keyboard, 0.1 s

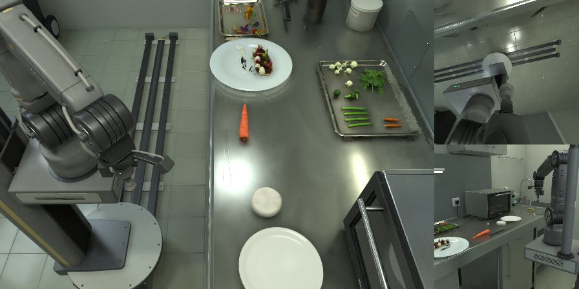R -188 615 367, 0 100 0, 0 0 -100, 40. Base. Camera 1745, -1 79 61, 100 1 0

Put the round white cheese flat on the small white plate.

> d20 f5 w5
